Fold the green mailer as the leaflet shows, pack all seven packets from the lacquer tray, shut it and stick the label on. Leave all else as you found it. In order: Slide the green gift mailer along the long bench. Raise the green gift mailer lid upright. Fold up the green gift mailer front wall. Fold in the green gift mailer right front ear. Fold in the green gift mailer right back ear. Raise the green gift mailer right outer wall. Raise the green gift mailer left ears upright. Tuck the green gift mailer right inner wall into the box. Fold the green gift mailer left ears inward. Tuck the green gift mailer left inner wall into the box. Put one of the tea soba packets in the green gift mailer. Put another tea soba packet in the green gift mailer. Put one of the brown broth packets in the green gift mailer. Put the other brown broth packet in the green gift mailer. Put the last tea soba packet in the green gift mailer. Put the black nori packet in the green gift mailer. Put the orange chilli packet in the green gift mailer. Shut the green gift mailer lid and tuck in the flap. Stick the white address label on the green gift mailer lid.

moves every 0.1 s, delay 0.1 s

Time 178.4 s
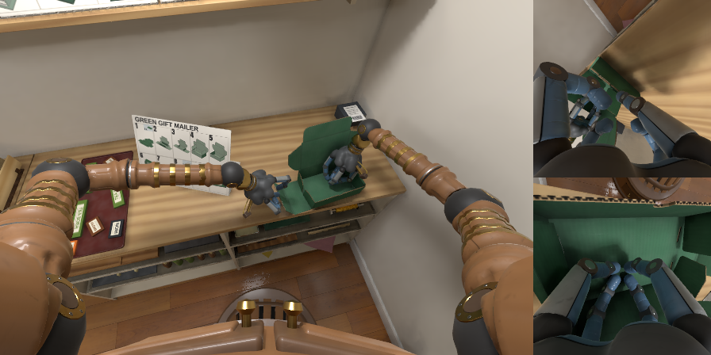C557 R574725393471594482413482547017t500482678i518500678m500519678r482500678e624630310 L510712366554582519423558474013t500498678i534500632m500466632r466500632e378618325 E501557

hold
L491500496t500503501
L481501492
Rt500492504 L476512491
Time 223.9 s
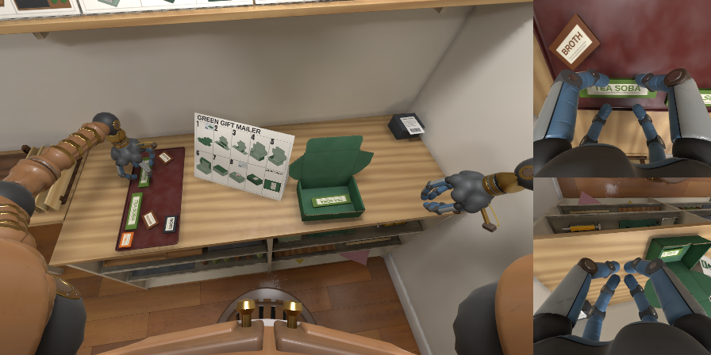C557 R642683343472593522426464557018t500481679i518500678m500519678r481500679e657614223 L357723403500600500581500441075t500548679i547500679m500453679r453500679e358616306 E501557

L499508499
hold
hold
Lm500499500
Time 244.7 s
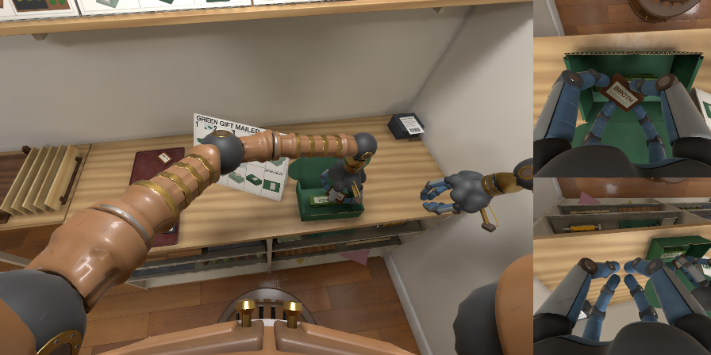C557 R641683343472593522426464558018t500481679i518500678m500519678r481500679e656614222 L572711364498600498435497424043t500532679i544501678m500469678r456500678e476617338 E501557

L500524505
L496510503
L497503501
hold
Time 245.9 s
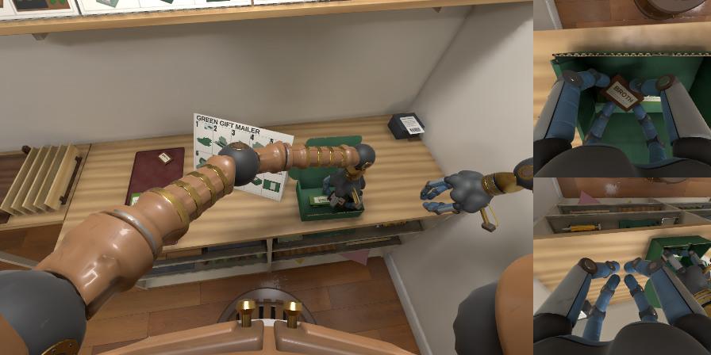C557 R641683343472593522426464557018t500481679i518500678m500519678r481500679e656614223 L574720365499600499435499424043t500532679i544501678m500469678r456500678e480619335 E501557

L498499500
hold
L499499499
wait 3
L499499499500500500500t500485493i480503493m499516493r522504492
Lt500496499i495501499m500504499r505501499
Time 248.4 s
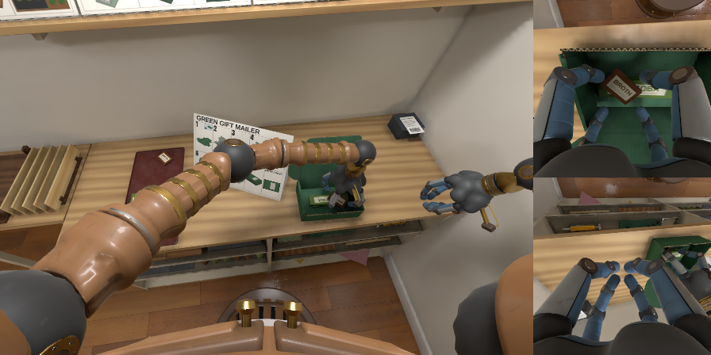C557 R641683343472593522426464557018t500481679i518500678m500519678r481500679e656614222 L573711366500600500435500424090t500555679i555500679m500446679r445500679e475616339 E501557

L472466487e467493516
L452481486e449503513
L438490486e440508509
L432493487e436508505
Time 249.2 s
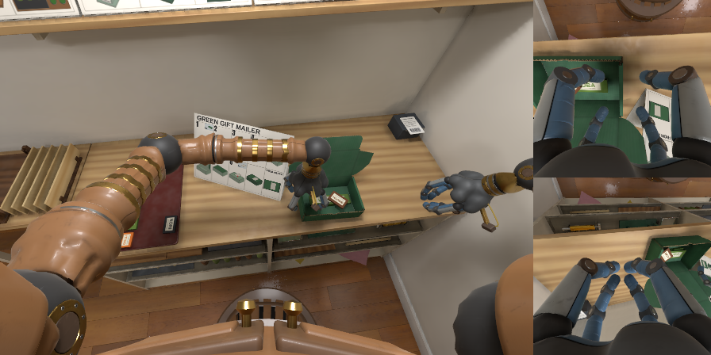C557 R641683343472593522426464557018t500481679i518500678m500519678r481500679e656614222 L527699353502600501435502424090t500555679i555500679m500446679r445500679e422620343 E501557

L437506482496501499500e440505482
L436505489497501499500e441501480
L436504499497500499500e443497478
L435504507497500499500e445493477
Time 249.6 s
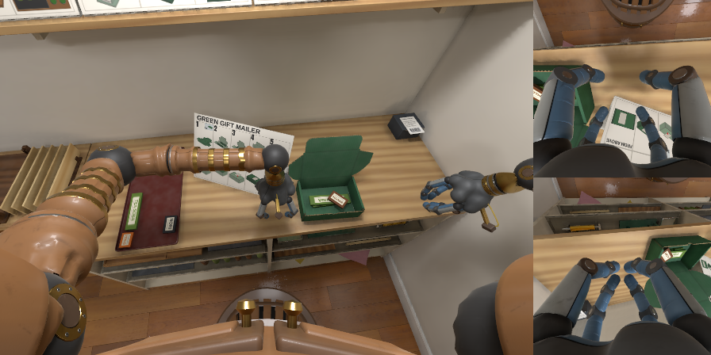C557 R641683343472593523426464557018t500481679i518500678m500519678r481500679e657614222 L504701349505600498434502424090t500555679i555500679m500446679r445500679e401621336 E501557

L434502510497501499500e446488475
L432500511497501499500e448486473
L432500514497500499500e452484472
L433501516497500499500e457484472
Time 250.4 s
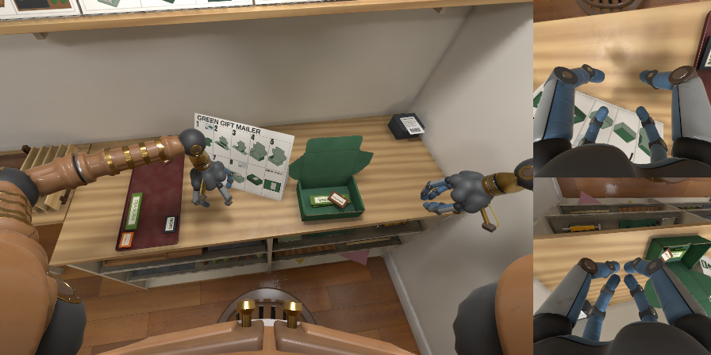C557 R642683343472593523426464557018t500481679i518500678m500519678r481500679e657614223 L447703363511599491433500426090t500555679i555500679m500446679r445500679e359610311 E501557

L438499525498500499500e483488485
L441499525499500498500e488490489
L445501525499500498500e493491495
L449502529499501499500
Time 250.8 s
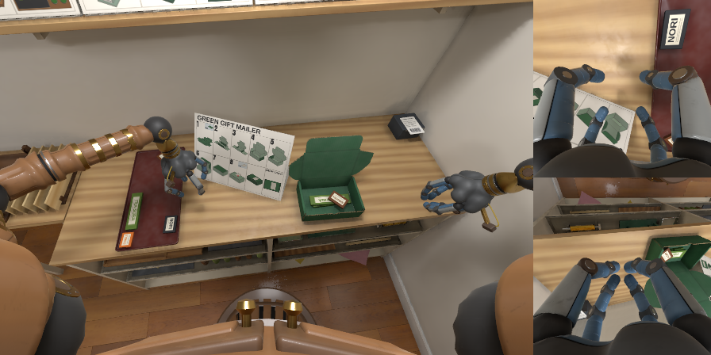C557 R642683343472593522426464557018t500481679i518500678m500519678r481500679e657614223 L418703375514598488433500426090t500555679i555500679m500446679r445500679e350604303 E501557

L453502540499501499500
L458502549
L464503551499500500500e523498533
L469504550e528498537
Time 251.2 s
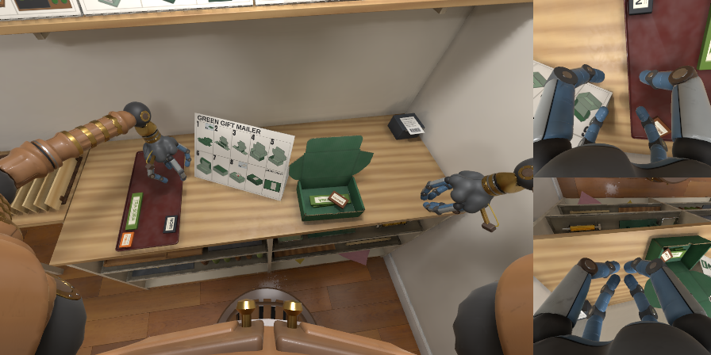C557 R642683343472593522426464557018t500481679i518500678m500519678r481500679e657614223 L400704395516598485432500427090t500555679i555500679m500446679r445500679e356603312 E501557

L473505546500500500500e531499535
L475506539e533501533
L478507534e535503531
L482512528e538505530
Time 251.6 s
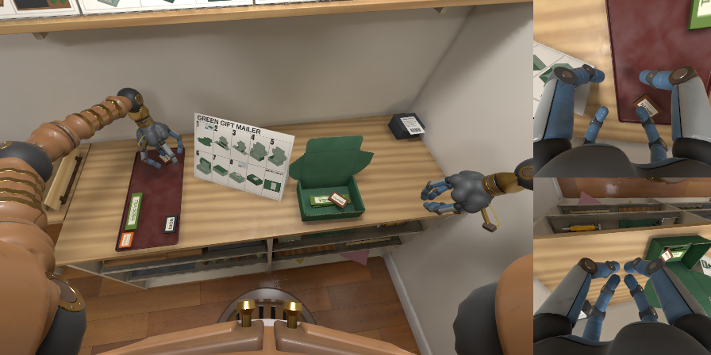C557 R642683343472593522426464557018t500481679i518500678m500519678r481500679e657614222 L388707413518597484432500427090t500555679i555500679m500446679r445500679e370603326 E501557

L487513520
L494508509
hold
hold
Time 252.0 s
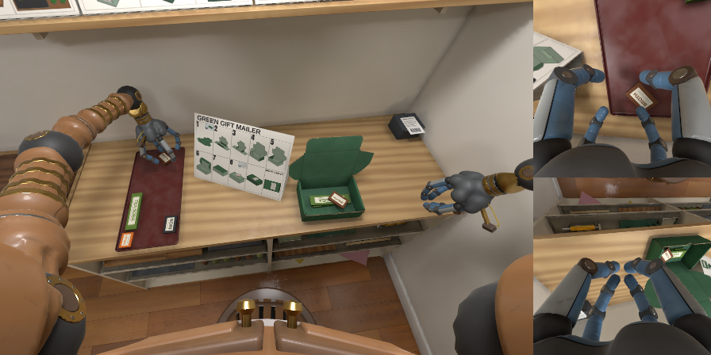C557 R642683343472593522426464557018t500481679i518500678m500519678r481500679e657614222 L385711418517597484432500427090t500555679i555500679m500446679r445500679e378605332 E501557

hold
hold
L484510514508493510500t500499500i498500500m500502500r502500500
L470519525515487518500i497500499m500503499r503500499
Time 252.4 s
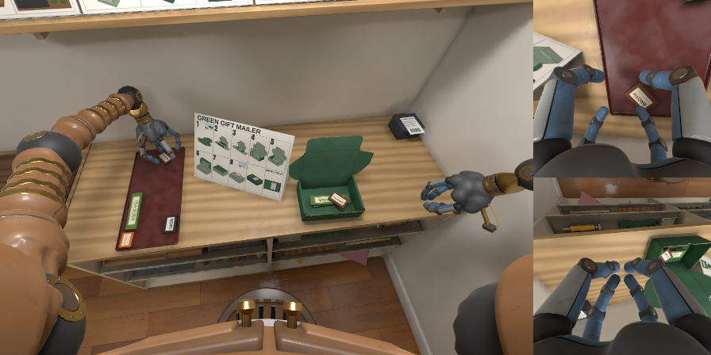C557 R642683343472593522426464557018t500481679i518500678m500519678r481500679e657614222 L382713421511599490435499424089t500555679i555500679m500446679r446500679e377605331 E501557

L478513518512491513500t500491498i487500497m500513497r514500497
Lt500499500i499500500m500501500r501500500
L499499500t500492498i489500497m500511497r512500497
Lt500502501i504500501m500496501r496500501
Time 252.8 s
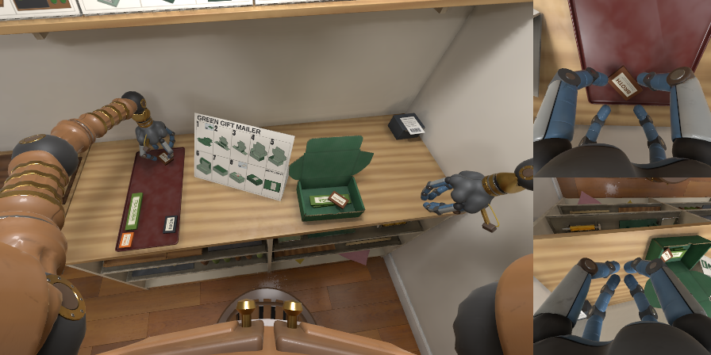C557 R642683343472593522426464557018t500481679i518500678m500519678r481500679e657614222 L376716427500600500441500419077t500550678i548500677m500453677r453500678e376605330 E501557

Li503500501m500496501
L499500499
L499508499m500497501
L499521499
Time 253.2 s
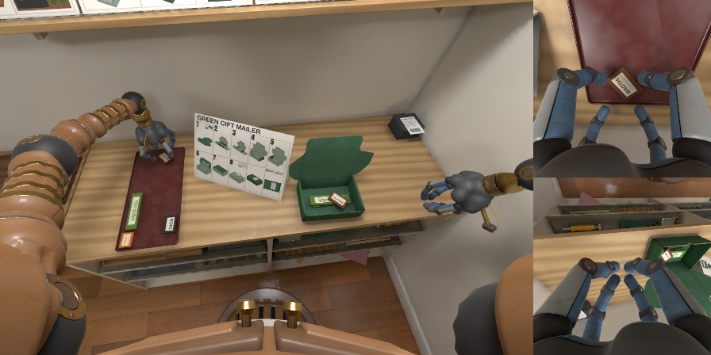C557 R642683343472593522426464557018t500481679i518500678m500519678r481500679e657614222 L376718427500600500441500419082t500551679i550500678m500449678r450500678e376606330 E501557

L499526498
L499520498
L499511499
hold
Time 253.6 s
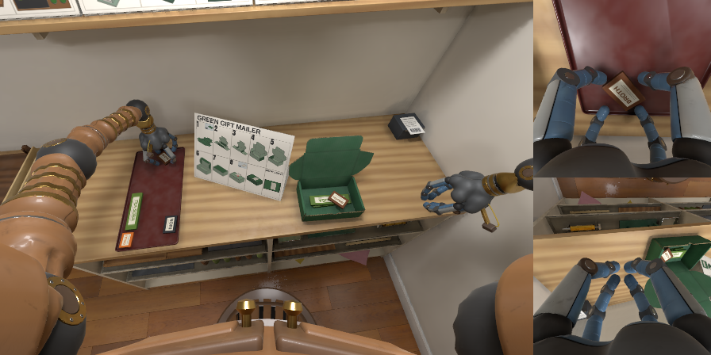C557 R642683343472593522426464557018t500481679i518500678m500519678r481500679e657614222 L375726427500600500441500419082t500551679i550500678m501449678r450501678e383611332 E501557

hold
hold
Li501500501
Lt500495501i496500501m500505501r504500501
Lt500490500i490500500m500510500r510500500
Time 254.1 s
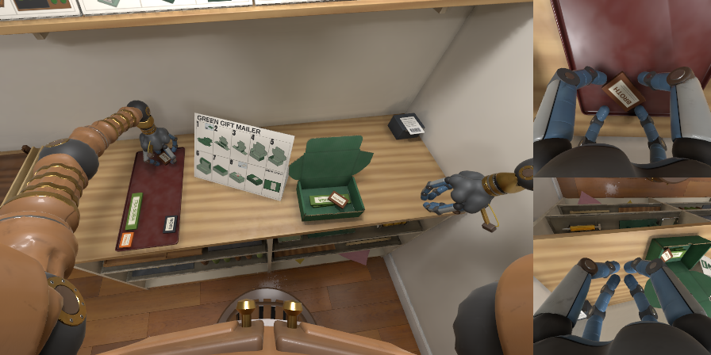C557 R642683343472593522426464557018t500481679i518500678m500519678r481500679e657614222 L375726427500600500441500419081t500550679i550500679m500449679r450500679e383611332 E501557

Lt500488500i488500500m500512500r511500500
Lt500487500i492500500m500512500r512500500
Lt500488500i501500500m500512500r500499500
Lt500501500m500512500
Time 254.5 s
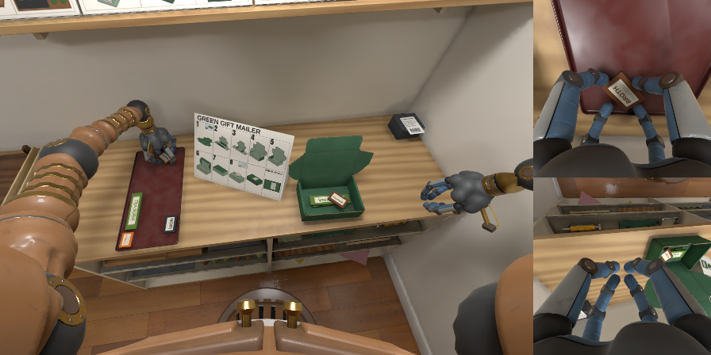C557 R642683343472593522426464557018t500481679i518500678m500519678r481500679e657614223 L375726427500600500441500419054t500537680i546500680m500464679r455500680e383611332 E501557

Lt500502499m500513500
Lm500513499
L500501498t500492498i492500498m500505497r509500498
L498499497t500482494i479499493m500514491r521500493
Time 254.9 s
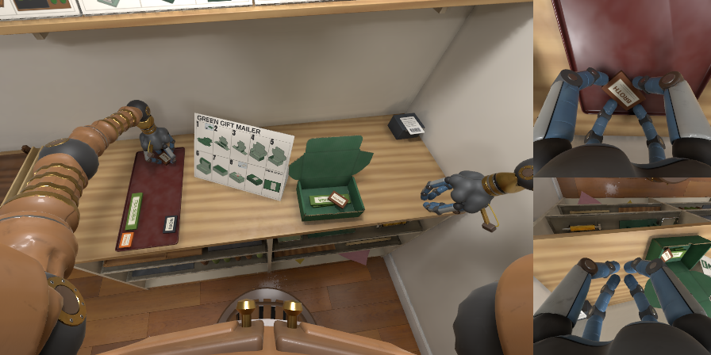C557 R642683343472593522426464557018t500481679i518500678m500519678r481500679e657614222 L375726427500600501441501419047t500539679i547501679m500473680r455500679e383611332 E501557

L498495497t500474489i468499487m500524484r532500486
L499490498t500475488i467501485m500529482r533502485e497492503
L498483498
L498474497i468503486
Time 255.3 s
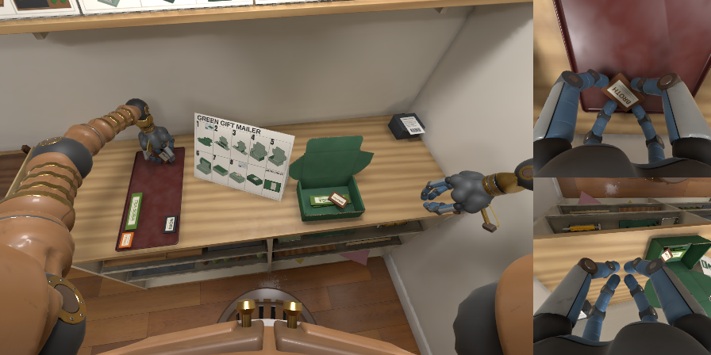C557 R642683343472593522426464557018t500481679i518500678m500519678r481500679e657614222 L375722427500600500441500419044t500535679i544499678m500472678r456499679e379608331 E501557

L499469497
L499470497
L500478498
L500490498
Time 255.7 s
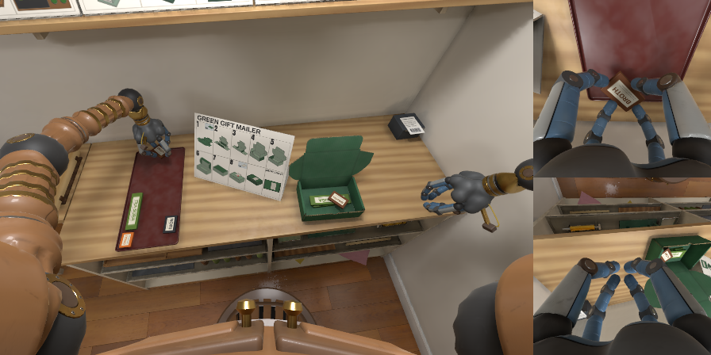C557 R642683343472593522426464557018t500481679i518500678m500519678r481500679e657614222 L375711426500600501441501419044t500535679i544499678m500472678r456499679e371602328 E501557

hold
Lm501528484
hold
hold
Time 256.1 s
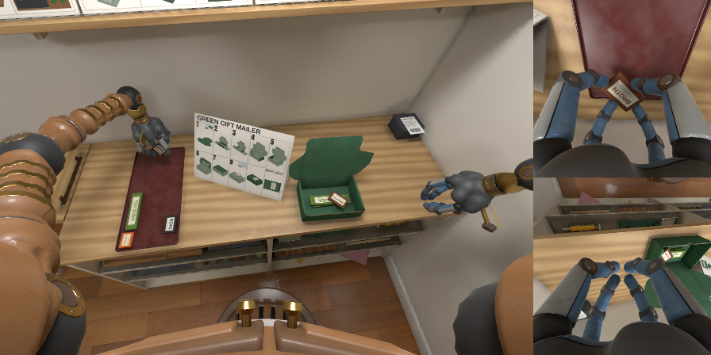C557 R642683343472593522426464557018t500481679i518500678m500519678r481500679e657614222 L375710426500600500441500419044t500535679i544499678m500472678r456499679e371602328 E501557

hold
hold
L498499499
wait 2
Li468504486m500527484r533503485
L502499496
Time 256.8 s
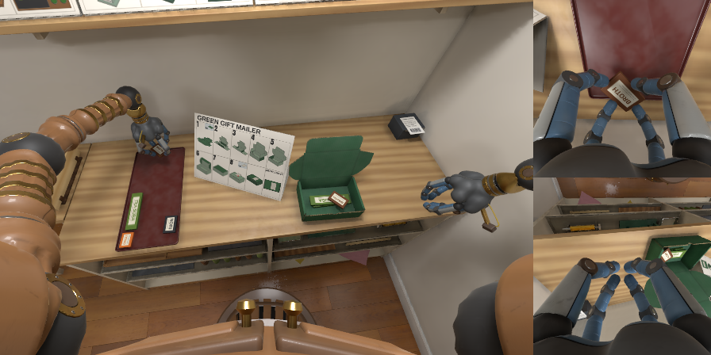C557 R642683343472593522426464557018t500481679i518500678m500519678r481500679e657614222 L375710426500600500441500419044t500535679i544499678m500472678r456499679e371602328 E501557

L511497483e487496491
L520494469
L527492459
L532492454e473495474
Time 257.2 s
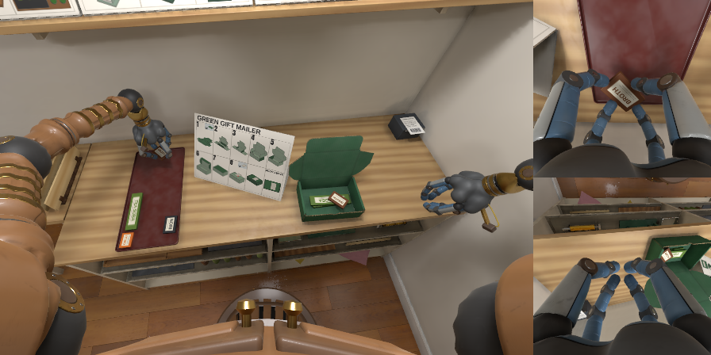C557 R642683343472593522426464557018t500481679i518500678m500519678r481500679e657614222 L381709417499600501441500419044t500535679i544499678m500472678r456499679e361600319 E501557

L536491450499501499500
L541490445m501526485
L546491441499501499500e483498478
L549492441499502499500e487498482
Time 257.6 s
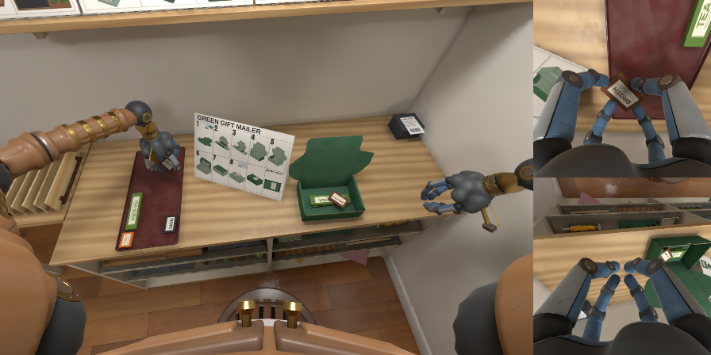C557 R642683343472593522426464557018t500481679i518500678m500519678r481500679e657614222 L397705395499600501441501420044t500535679i544500678m500472678r456499679e350597307 E501557

L550494446e494502490
L553496456e503507501
L556498466498501499500e511510511
L559499471e517513517
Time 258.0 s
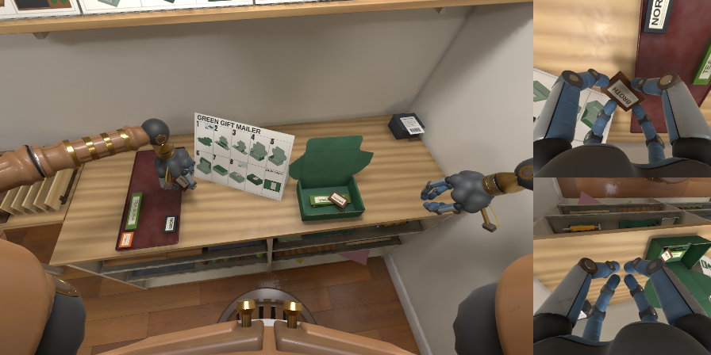C557 R642683343472593522426464557018t500481679i518500678m500519678r481500679e657614223 L420702375500600501439501421044t500535679i544500678m500472678r456499679e350599306 E501557

L561500473499501500500e521515521
L561499473e525516524
L562499474500502499500e529517525
L564499476500502499500e534518527
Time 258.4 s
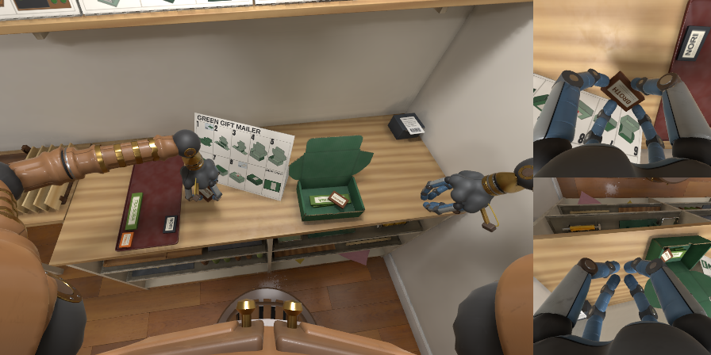C557 R642683343472593522426464557018t500481679i518500678m500519678r481500679e657614223 L446702363499600501438500421044t500535679i544500678m500472678r456499679e360606315 E501557

L565500477e541520529
L566500479499501499500t500475488m500525486r533504485e546520530
L568499481e551519530
L567499484500501499500e555518528
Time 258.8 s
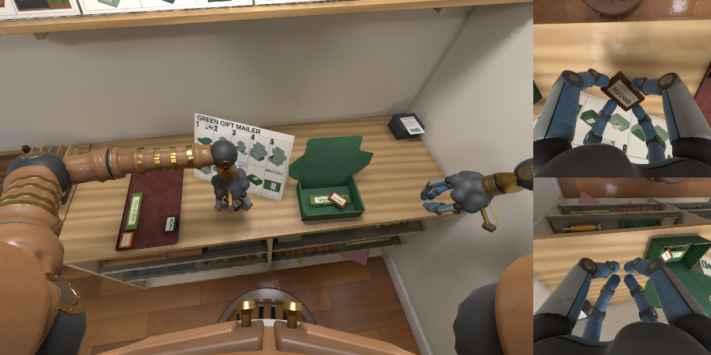C557 R642683343472593522426464557018t500481679i518500678m500519678r481500679e657614223 L475702353500600500437500423044t500535679i544500678m500472678r456499679e379614328 E501557

L566499486e558515526
L565498488501501499500
L563497495
L561497507e561504519
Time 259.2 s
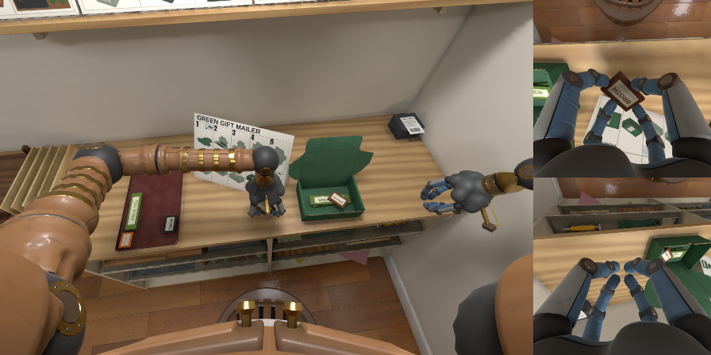C557 R641683343472593522426464558018t500481679i518500678m500519678r481500679e657614223 L504702348500600500436500423044t500535679i544500678m500472678r456499679e405620338 E501557

L560497517500501499500e562497518
L561498524e563495515
L561501526e566495511
L562507524e567495506
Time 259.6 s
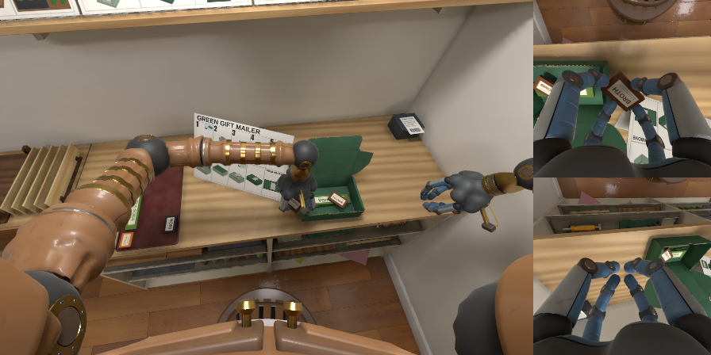C557 R641683343472593522426464558018t500481679i518500678m500519678r481500679e656614223 L532702356499600499435499424044t500535679i544500678m500472678r456499679e433619345 E501557

L555518519e562499499
L537535514e547508492
L519541509e530513489
L504532504
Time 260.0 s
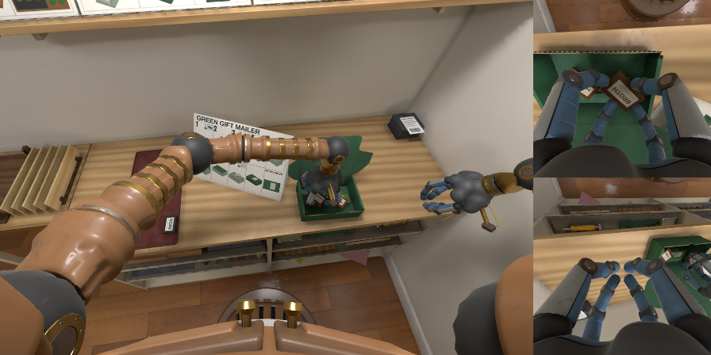C557 R641683343472593522426464558018t500481679i518500678m500519678r481500679e656614222 L551711363499600498435498424044t500535679i544500678m501472678r456499679e451619343 E501557

L497517503t500475487m500524487r533503484
L497507501
L498501500
hold
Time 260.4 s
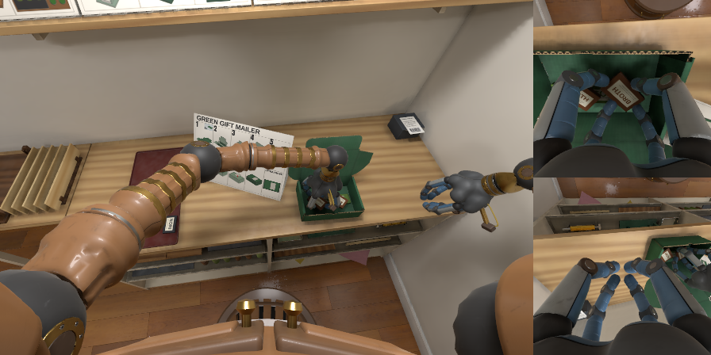C557 R641683343472593522426464557018t500481679i518500678m500519678r481500679e656614222 L553720364500600500435500424044t500535679i544500678m501472678r456499678e455623341 E501557

hold
Lt500484493i480502492m499515493r521502492
Lt500497499i496500499m500503499r504500499
Lt500501500i501500500m500499500r499500500
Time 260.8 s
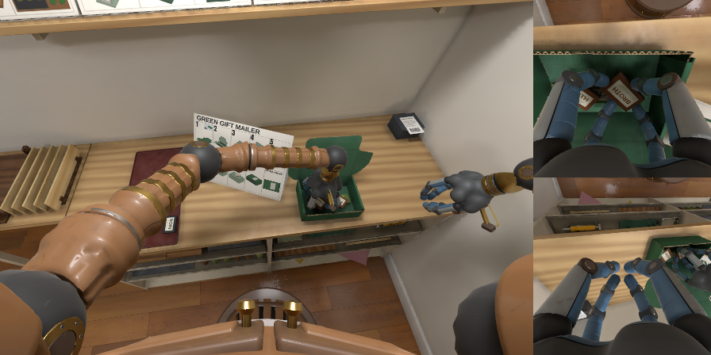C557 R641683343472593522426464557018t500481679i518500678m500519678r481500679e656614223 L553720364500600500435500424044t500535679i545500679m501472678r456499679e454623341 E501557

Lt500502500i501500500m500499500r499500500
Lt500502500i501501500m500499500r499500500
Lt500502500i502500500m500498500r498500500
Lt500509500i507500500m500489500r493501500
Lt500514500i513500500m500479500r488501500
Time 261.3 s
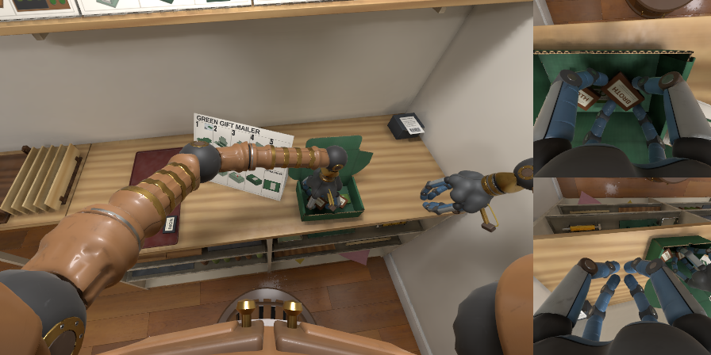C557 R641683343472593522426464557018t500481679i518500678m500519678r481500679e656614222 L553720364500600500435500424050t500538679i548500679m501469679r453499679e454623341 E501557

Lt500514500i512500500m499479500r488501500
Li507500500r493501500
Li501500500r499500500
Li497500500m500497500r502500500
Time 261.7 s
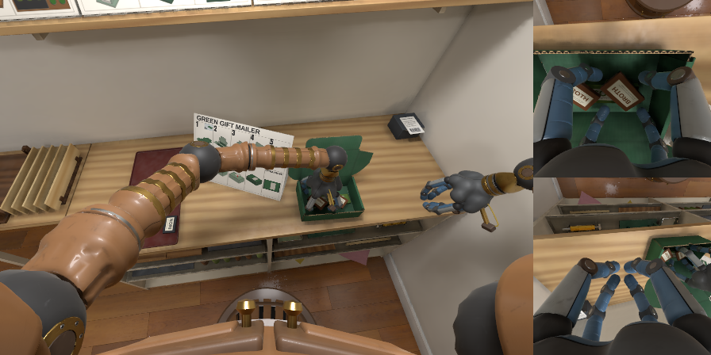C557 R641683343472593522426464557018t500481679i518500678m500519678r481500679e656614222 L553720364500600500435500424086t500554679i560500679m500448679r441500679e454623341 E501557

Li496500500r504500500
Li496500500
L499496500
L499489500
L498477498
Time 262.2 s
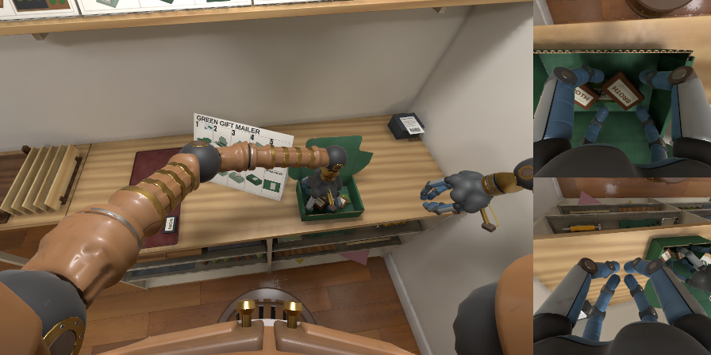C557 R641683343472593522426464557018t500481679i518500678m500519678r481500679e656614222 L553718365501600500435500424090t500555679i556500679m500445679r445500679e454622341 E501557

L496462492e494485510
L487456486500500501500e483484511
L466465481e464492508
L448479478e448501502
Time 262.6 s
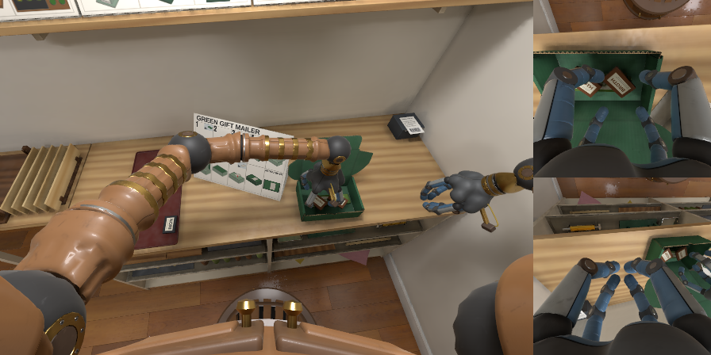C557 R641683343472593522426464557018t500481679i518500678m500519678r481500679e656614222 L546702360500600501435501424090t500555679i555500679m500445679r445500679e443618345 E501557

L439491477499499499500e441506495
L437499477498499499500e439508489
L437504478497500499500e439508485
L437506481496500499500e439507481
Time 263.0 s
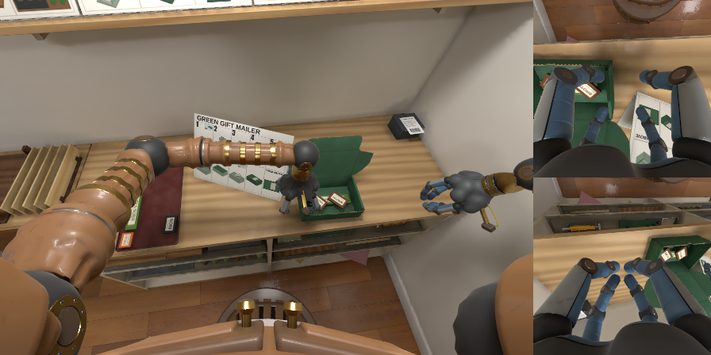C557 R641683343472593522426464557018t500481679i518500678m500519678r481500679e657614222 L520701351503600500436502424090t500555679i555500679m500445679r445500679e415621341 E501557

L436505487496499499500e439503478
L434503493497499499500e439497475
L432503496497500499500e439493472
L430503497497500499500e440490468
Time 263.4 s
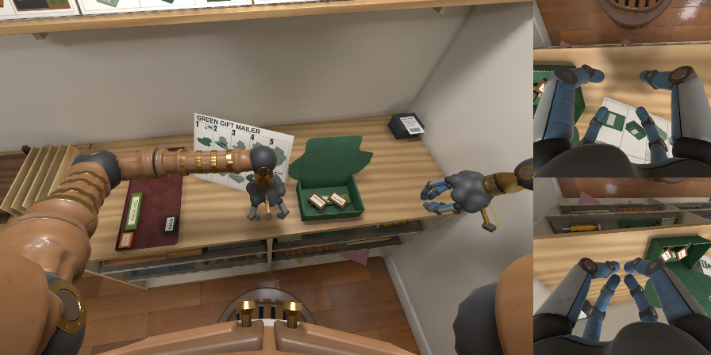C557 R641683343472593523426464557018t500481679i518500678m500519678r481500679e657614222 L492702347506600497436501423090t500555679i555500679m500445679r445500679e386620329 E501557

L429502498497499498500e441487465
L429500500497499498500e444483463
L428501501497499499500e449481461
L427502501498500499500e453480458
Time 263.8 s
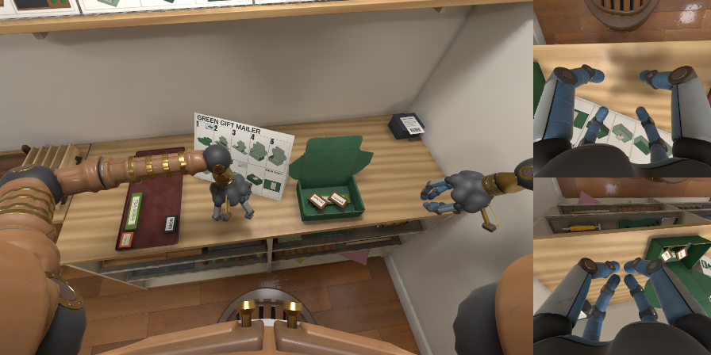C557 R642683343472593523426464557018t500481679i518500678m500519678r481500679e657614223 L462703347509599493437501422090t500555679i555500679m500445679r445500679e361613312 E501557

L428502500498500498500e457479457
L429501499497499498500e463479458
L430500501498499498500e469479460
L432501501498499498500
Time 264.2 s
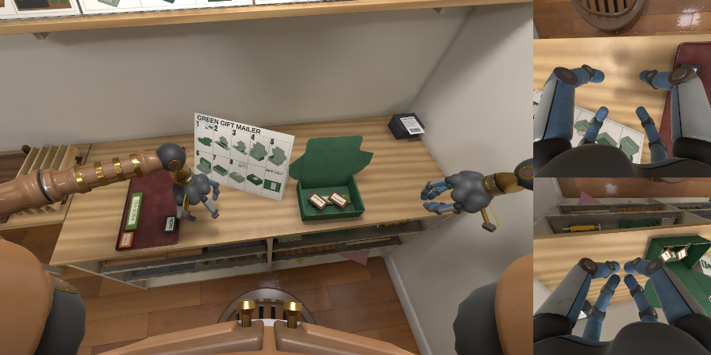C557 R642683343472593523426464557018t500481679i518500678m500519678r481500679e657615223 L435703348512599491437501422090t500555679i555500679m500445679r445500679e347606297 E501557

L433503502498499499500
L436504502498500499500
L437503501498500499500e487487475
L439503500499499499500e489487477
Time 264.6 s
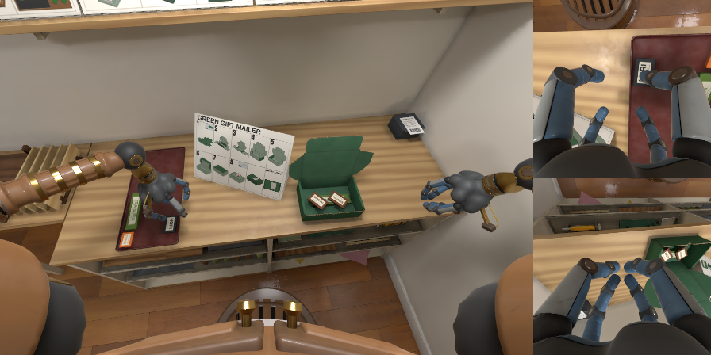C557 R642683343472593522426464557018t500481679i518500678m500519678r481500679e657615223 L403705349516598488438500422090t500555679i555500679m500445679r445500679e336598278 E501557

L441502500499499499500e491489480
L445503500499500499500e494493484
L451504500e496496488
L457506500500500500500e498499492
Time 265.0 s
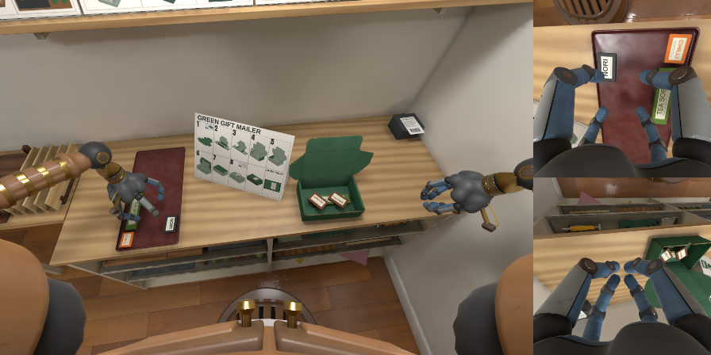C557 R642683343472593522426464557018t500481679i518500678m500519678r481500679e658615223 L379707349518598487438501422090t500555679i555500679m500445679r445500679e333595270 E501557

L466511499e500503496
L477512499
L490507499
hold
